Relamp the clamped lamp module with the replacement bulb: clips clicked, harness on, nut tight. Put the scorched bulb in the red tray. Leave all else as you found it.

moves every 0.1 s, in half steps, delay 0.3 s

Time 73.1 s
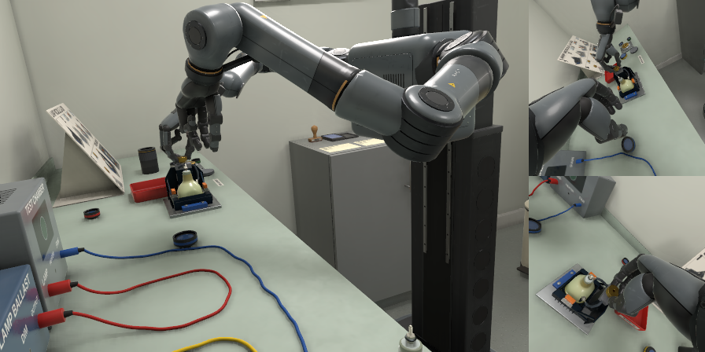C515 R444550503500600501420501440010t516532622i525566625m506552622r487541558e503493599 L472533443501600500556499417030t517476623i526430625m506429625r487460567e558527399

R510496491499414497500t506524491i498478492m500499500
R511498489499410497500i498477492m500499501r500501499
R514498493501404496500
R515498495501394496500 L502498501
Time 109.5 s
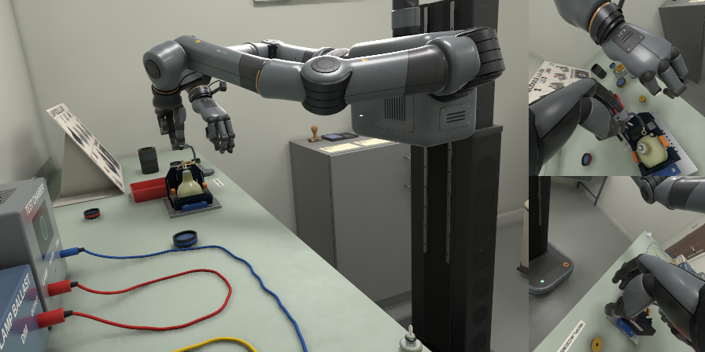C515 R468550519500600500550500413045t516512625i527584627m506563617r487540566e510492605 L445541501501600500534499406015t516469623i525438626m506438624r486457557e530512446

Rt500496499m500500492
hold
L503494499
L506474490
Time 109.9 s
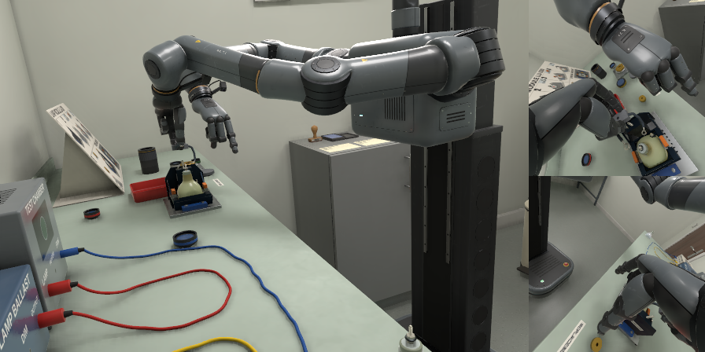C515 R468550519500600500550500413070t517488622i529605624m506545578r487540566e510492605 L445541501501600500534499406015t516469623i525438626m506438624r486457557e530512446

R500500496499502502500t500504501i500497501 L512454475
R497500480496510505500t500509501i499492501 L523450447500496500500
R493504458492518510500t500514501i499487501 L535458423500492500500
R486510432488528519500t500512501i499487500e497496497 L543472407500488500500
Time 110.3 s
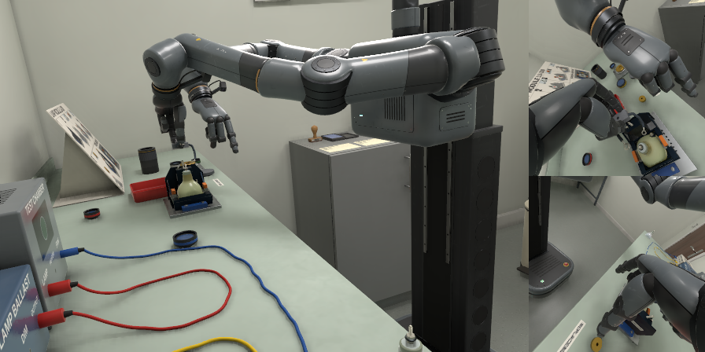C515 R468550519500600500549500413071t517487622i529605624m506544575r487540566e510492605 L446537500501600500534499406015t516469623i525438626m506438624r486457557e531511444

R482516414484536524500i499488500 L545482402501486498500
R479526417482540525500i499488500 L544488405501488498500
R477536433483538526500t500502498i499487500 L538488414501490498500e538514431
R480540453485530522500t500508499i499488500 L539486412501488498500
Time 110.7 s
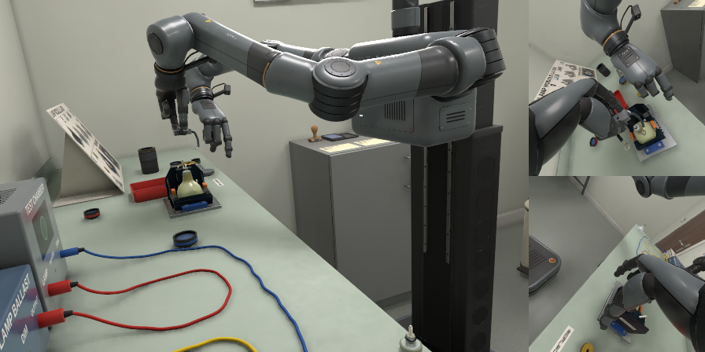C515 R465551508489599495534499406049t517502626i528591625m506544575r487540566e508492604 L453529483501600500540500408015t516469623i525438626m506438624r486457557e536516425

R486538471488522519500t500511500i499489500 L544484405499488497500
R493524484493512512500t500511500i500495500 L545486402499488497500
Rt500510500i500496500 L544486404500488500500
R499502502499502502500t500508500 L540488415500490500500
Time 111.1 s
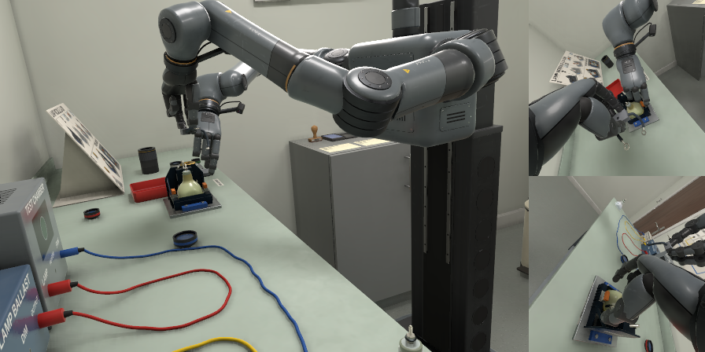C515 R460559495471595489511492401036t517507624i526576625m506544575r487540566e506496602 L462526463501600500548500412015t516469623i525438626m506438624r486457557e546520410

Rt500498500i500497500 L534490430501492498500
Rt500505499i499491498m500500498r500500499 L521494457499494497500
Rt500503500i500499500m500499500r500500501 L507498483
Rt500506499i500497499r500500501
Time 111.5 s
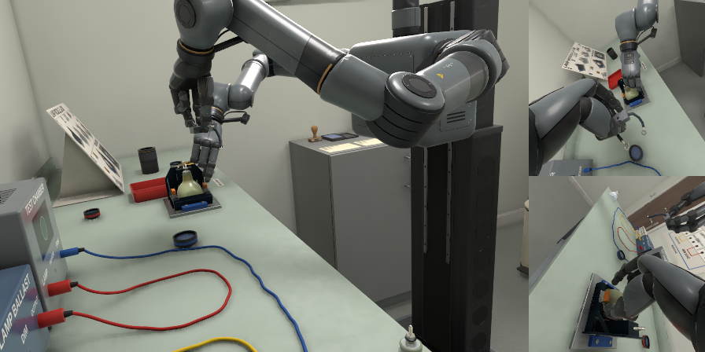C515 R460561494467594489507491401022t517519624i526571625m506544575r487540566e506497602 L471523444500600500556500417015t516469623i525438626m506438624r486457557e556522399

Rt500502500i501505501m500500501r500500501
hold
hold
R499512497
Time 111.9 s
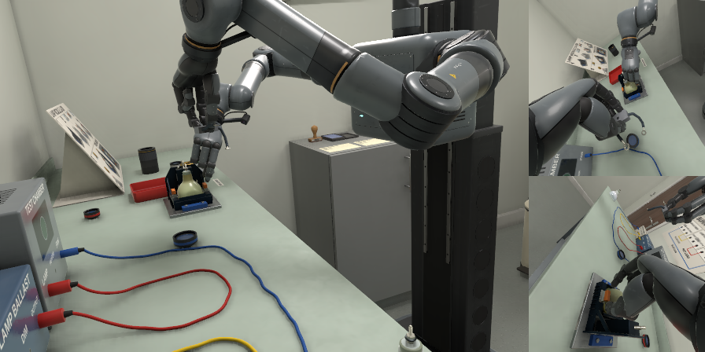C515 R459561494467594489507491401016t517522623i525566624m506543575r487540567e506497603 L473523440501600500557499418015t516469623i525438626m506438624r486457557e557522399

R494522498498500499500
R493526497
R494524498
R498514499
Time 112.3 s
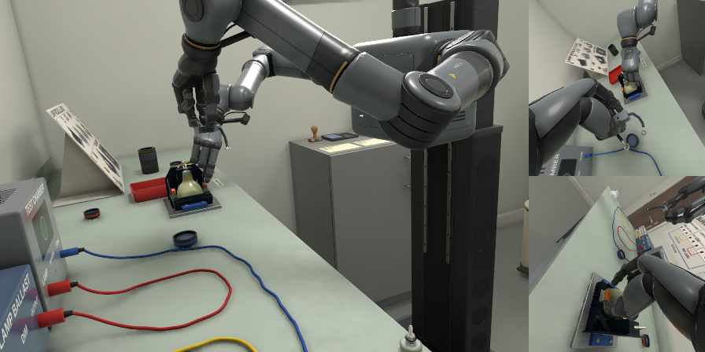C515 R459563494467594489507491401018t517522623i526570625m506544575r487540567e505498602 L473523440501600500557499418015t516469623i525438626m506438624r486457557e557522399

hold
Li499512495r500500499
Rt500502500i500497500
Rt500504500i500495500
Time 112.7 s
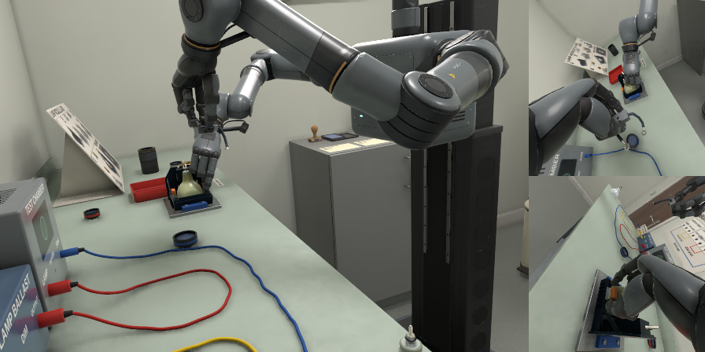C515 R458567493468594488507490401018t517522623i526570625m506544575r487540567e504500601 L473523440501600500557499418015t516469623i525438626m506438624r486457557e557522399

Rt500504500
Rt500504500i500495500
Rt500503500i500495500
Rt500503500i500495500
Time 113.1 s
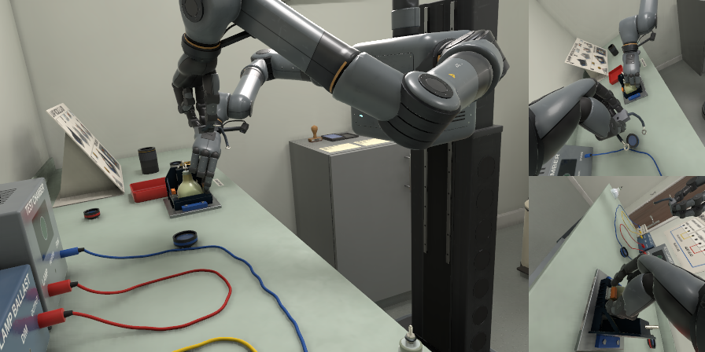C515 R458567493468594488507490401016t517524623i525568625m506544575r487540567e504500601 L473523440501600500557499418014t516469623i525439625m506438624r486457556e557522399

Rt500503501i500499500
Rt500503500
Rt500504499i499493498r500500499
Rt501512496i499484494m500500497r500500497
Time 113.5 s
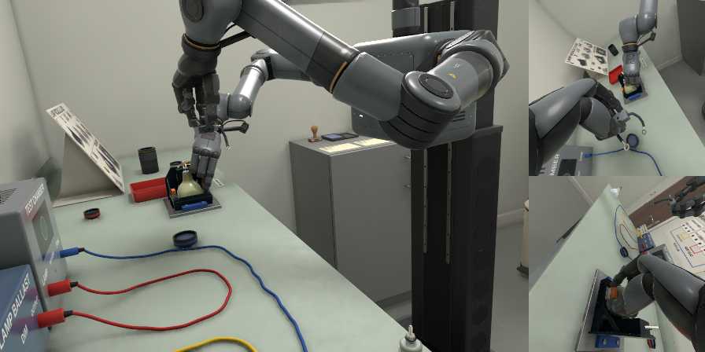C515 R458567493468594488507490401009t517528623i525563625m506544575r487540567e504500601 L473523440501600500557499418014t516469623i525439625m506438624r486457556e557522399

Rt502519493i498476490
Rt502521493i498476490m500500497r500500497
Rt503521493m500500497r500500497
Rm500500497r500500497
Rm500500497r500500497
Rm500500497r500500497
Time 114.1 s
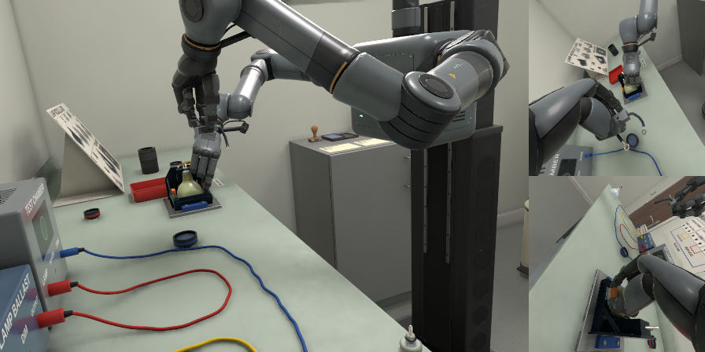C515 R458567493468594488507490401006t516530623i525561625m506544571r487540563e504500601 L473523440501600500557499418014t516469623i525439625m506438624r486457556e557522399

hold
Rt504521493m500500497r500501497
R500492500
R500486500i498477490m500500497
R499482502r500501499
R503482503t505518494i498480492m500501498
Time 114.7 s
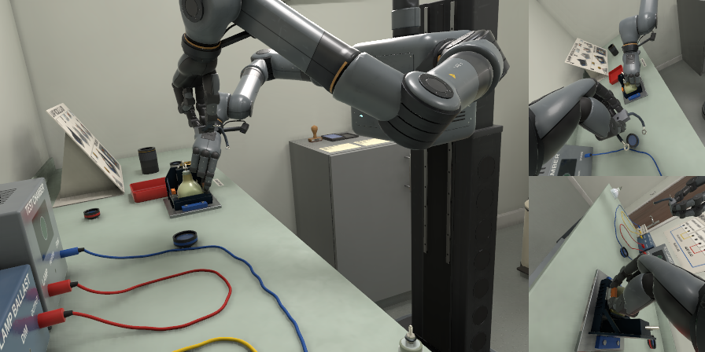C515 R458567493468594488507490401006t516530623i525561625m506544566r487541558e504500601 L473523440501600500557499418014t516469623i525439625m506438624r486457556e557522399

R508474501t505511497i499487495r500501499
R510470502t505508498i499489497r500501499
R508478501
hold
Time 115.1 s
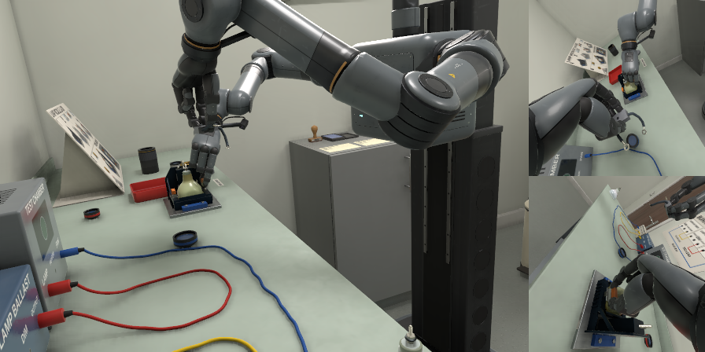C515 R458563494467594488507490401006t515530623i525561625m506545564r487542557e505498602 L473523440501600500557499418014t516469623i525439625m506438624r486457556e557522399

Ri499489496
hold
R503500497
R522502494
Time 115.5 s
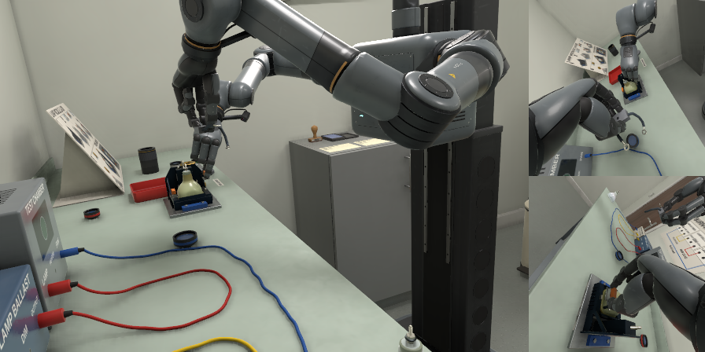C515 R460559494467594488507490401008t517528623i525561625m506545563r486543556e506497603 L473523440501600500557499418014t516469623i525439625m506438624r486457556e557522399

R544506487
R562516484
R571528483e499512502
R565538483
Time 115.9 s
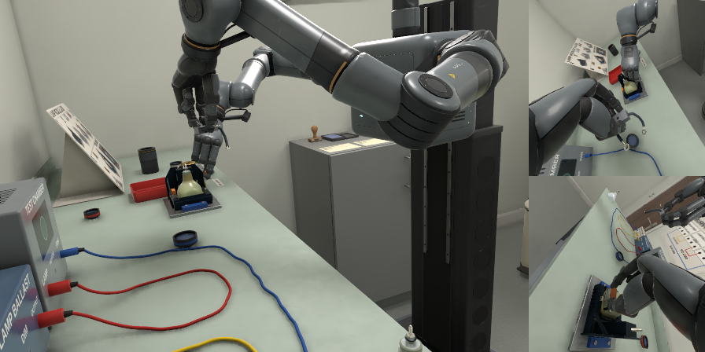C515 R461559493468594488507490401008t517528623i525561625m506545563r486543556e506497603 L473523440501600500557499418014t516469623i525439625m506438624r486457556e557522399

R552544484t502511498i499490497
R530542490
R515534495
R505530498
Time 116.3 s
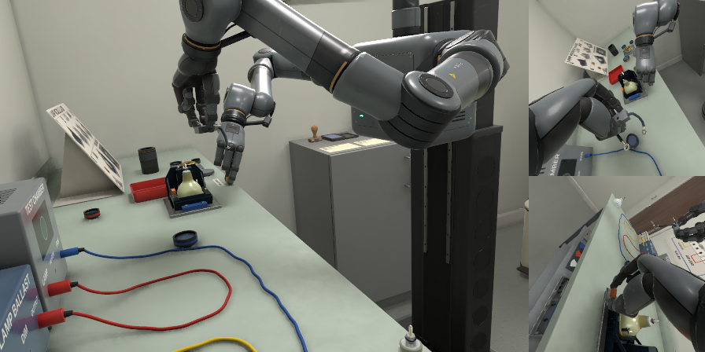C515 R477566489467594488507490401008t517528623i525561625m506545563r486543556e505502603 L473523440501600500557499418014t516469623i525439625m506438624r486457556e557522399

R503526499
R502516501
Rt501507498i499492497
Rt501503499i500497499
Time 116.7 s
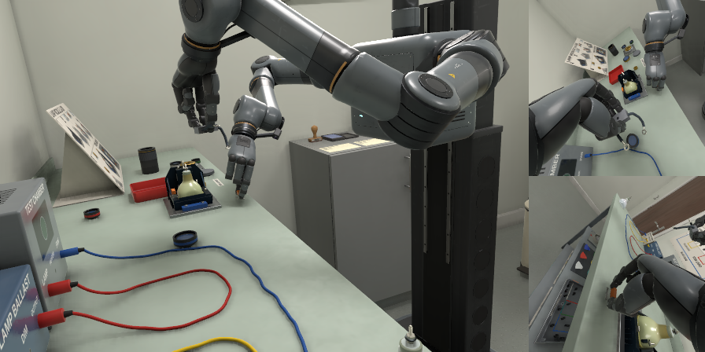C515 R480574488468594488507490401008t517529624i525561625m506545563r486543556e504507602 L473523440501600500557499418014t516469623i525439625m506438624r486457556e557522399

Rt500499500i500501500
Rt500499500
Rt500498500i500502500 Lt504480493i499511496
Rt500498500i500502500
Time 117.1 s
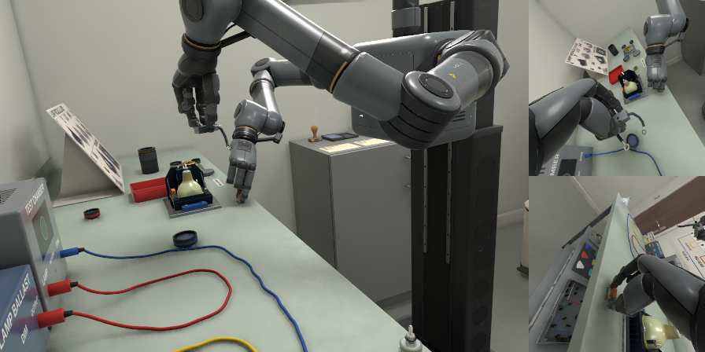C515 R480575488468594488507490401008t517528623i525561625m506545563r486543556e504508602 L473523440501600500557499418014t516469623i525439625m506438624r486457556e557522399

Rt501494500i501507500m500500502r500499502
Ri501507500m500499505r500499505
Rt500497500m500498507r500499505
Rm500499508r500499505
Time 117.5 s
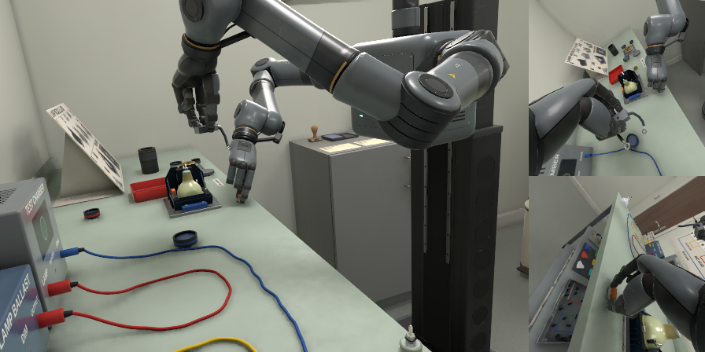C515 R480575488468594488507490401014t517525624i525565625m506545564r486543556e504508602 L473523440501600500557499418014t517469623i525438625m506438624r486457556e557522399

Rm500500506r500499505
Rt500501500r500499505 Lt502481494
Ri500499500m500500502
hold
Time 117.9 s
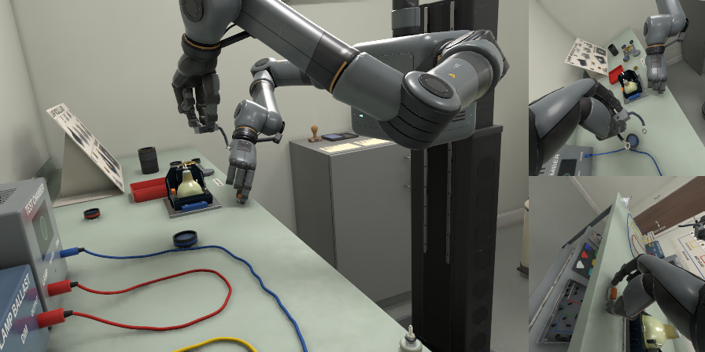C515 R480575488468594488507490401019t517522624i526571625m506543573r487541563e504508602 L473523440501600500557499418014t517469623i525438625m506438624r486457556e557522399

Rm500500501r500500501
R498494499
R496470499501500498500
R492444499501500496500
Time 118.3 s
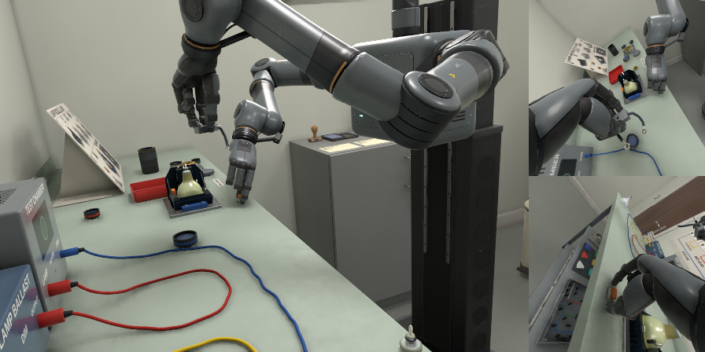C515 R480575488468594488507490401017t517523624i526570625m506543574r487540566e504508602 L473523440501600500557499418014t517469623i525438625m506438624r486457556e557522399

R477424499503500493500
R458408498506500485500
R444404500507500481500
R438412499508500480500 L500500500
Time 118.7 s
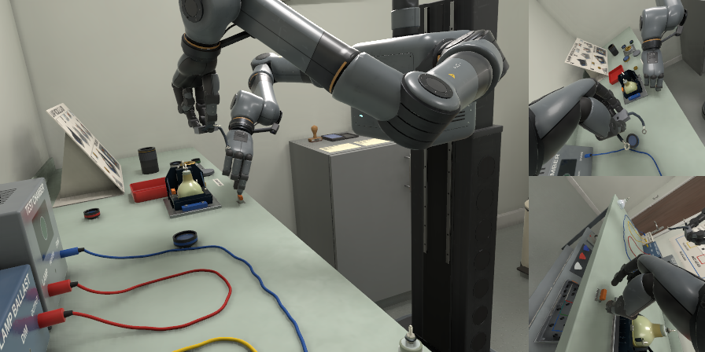C515 R477564488470595489507491401018t517523624i526570625m506544575r487540567e505500602 L473523440501600500557499418014t517469623i525438625m506438624r486457556e557522399

R424436496508500480500
R407460496508500480500
R394484495508500480500
R394502495505500481500e456516431
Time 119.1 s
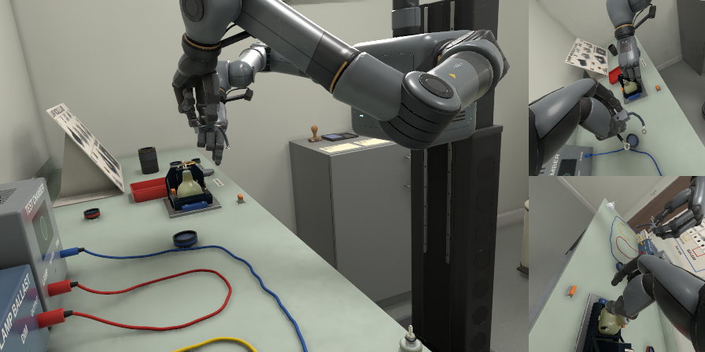C515 R463546488484599494506495400018t517523624i526570625m506544575r487540567e501493596 L473523440501600500557499418014t517469623i525438625m506438624r486457556e557522399

R413536496504500484500
R441566498504502491500
R470576501
R489564500
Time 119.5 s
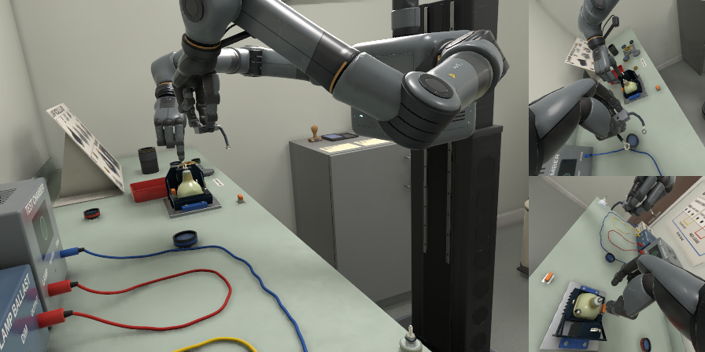C515 R443547487499600499506499400018t517523624i526570625m506544575r487540567e492497582 L473523440501600500557499418014t517469623i525438625m506438624r486457556e557522399

R500538500
hold
R500500500
hold
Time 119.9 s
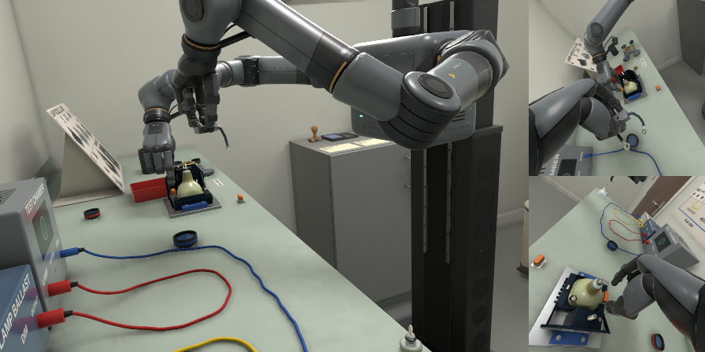C515 R439561487501600500505500400018t517523624i526570625m506544575r487540567e489504579 L473523440501600500557499418014t517469623i525438625m506438624r486457556e557522399

hold
R500512500500498500500
R501524498502498501500
R501528498
R500524500
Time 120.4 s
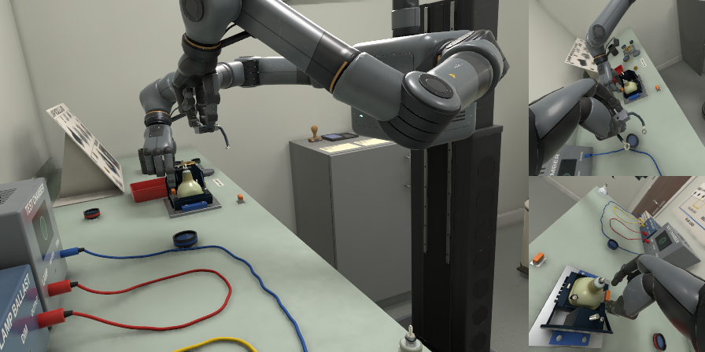C515 R438561487500600500505500400018t517523624i526570625m506544575r487540567e489504579 L473523440501600500557499418014t517469623i525438625m506438624r486457556e557522399

R502514501
R502504501e500496500
Re499490497
Rt500503500i500496500
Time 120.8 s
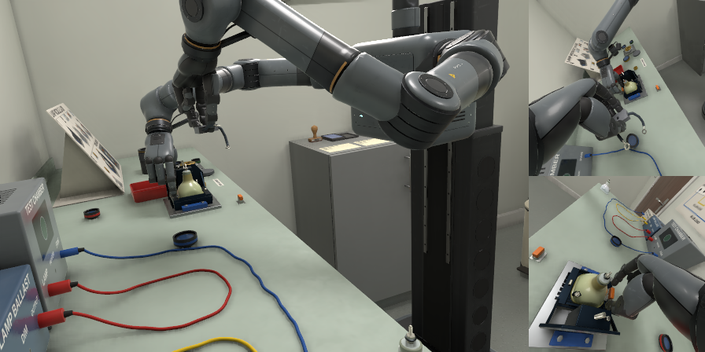C515 R439566486500600501506501400018t517523624i526570625m506544575r487540567e489506578 L473523440501600500557499418014t517469623i525438625m506438624r486457556e557522399

R500500500t500505500i500494500
Ri500493500
Rt500504500i500493500
Rt500504500i500493499
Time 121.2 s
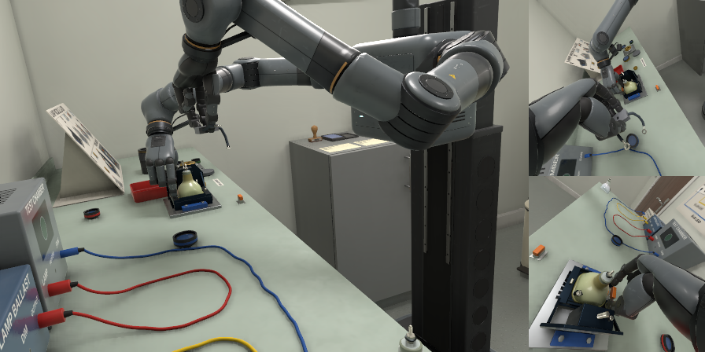C515 R439567486500600501506501400015t517524624i525568625m506544575r487540567e489505578 L473523440501600500557499418014t517469623i525438625m506438624r486457556e557522399

Rt500504500i500499499
Rt500503499i499493498
Rt501512497i499485495m500500498r500500498
Rt502519493i498477491m500500497r500500497
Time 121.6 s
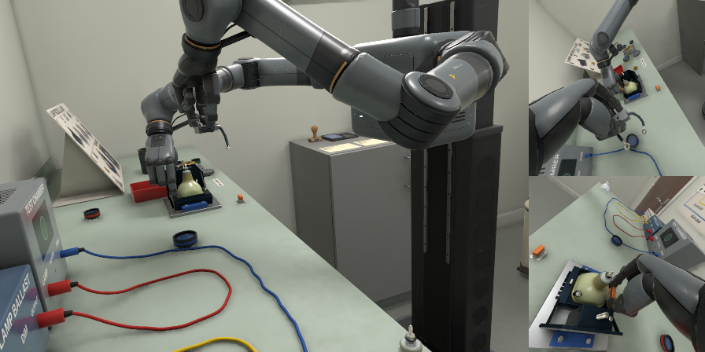C515 R439566486500600500506500400009t517528624i525563626m506544575r487540567e489505578 L473523440501600500557499418014t517469623i525438625m506438624r486457556e557522399

Rt502520493i498477490
Rt503521493i498477490m500500497r500500497
Rt503518494i498479491m500500497r500500497
Rt504520493i498477490m500500497
R499496502t504521493i498476490m500500497r500500497
R499490502m500500497
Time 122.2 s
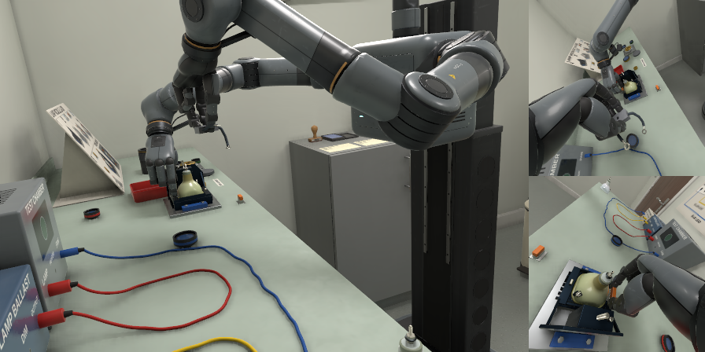C515 R439567486500600500506500400006t516530623i525561625m506544571r487541562e489505578 L473523440501600500557499418014t517469623i525438625m506438624r486457556e557522399

R499484502m500500497r500500497
R499480502m500500497r500501497
R500478500t505519494i498479491m500500497
R501470498t505512497i499486495
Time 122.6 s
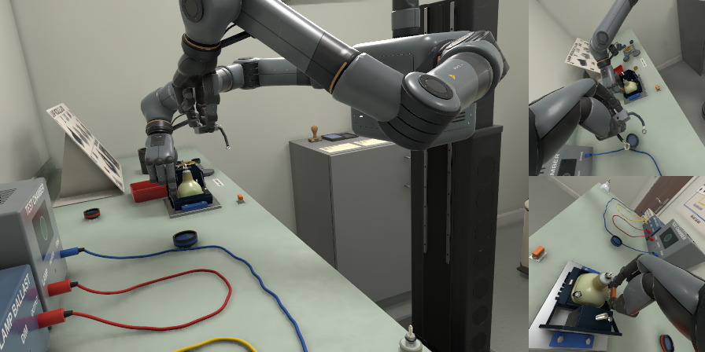C515 R439566486500600500506500400006t515530623i525561625m506544567r487541560e489505578 L473523440501600500557499418014t517469623i525438625m506438624r486457556e557522399

R500472500t505509498i499489496m500501498r500501499
R502484501
R501496498r500501499
R501500498
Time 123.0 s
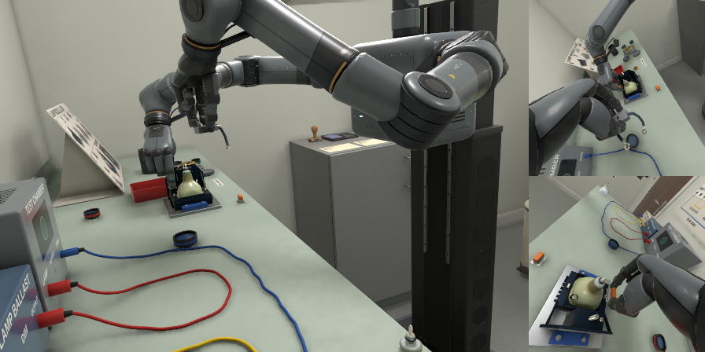C515 R438559486500600500506500400007t516529623i525561625m506544564r487542557e489503578 L473523440501600500557499418014t517469623i525438625m506438624r486457556e557522399

hold
R500484500
R500456500
R513436505
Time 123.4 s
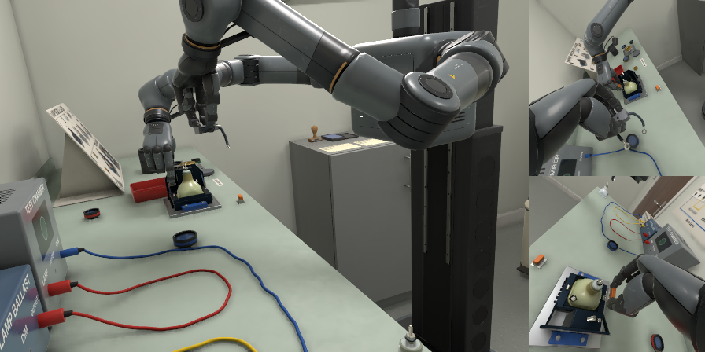C515 R439559486500600500506500400008t517528623i525561625m506545563r486543556e489502578 L473523440501600500557499418014t517469623i525438625m506438624r486457556e557522399

R533426515
R556438526e527464547
R580470536t502512497i499488496e538468562
R592500539t502515496i499486495e545476567
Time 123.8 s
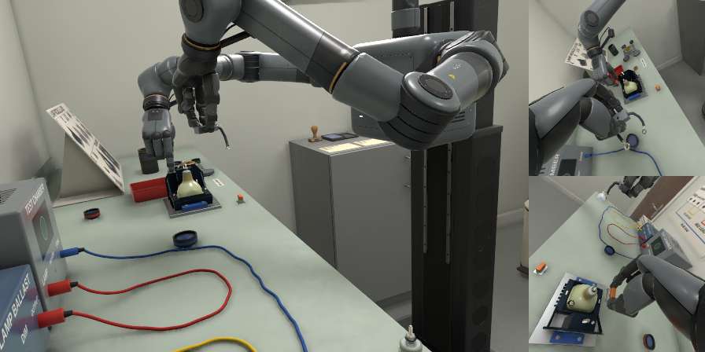C515 R442547487499600500506500400008t517528623i525561625m506545563r486543556e491498581 L473523440501600500557499418014t517469623i525438625m506438624r486457556e557522399

R592522539t503517495i499483494
R579548533t503519494i498481492
R557574525t504521493i498479491
R540590518t504523492i498477490
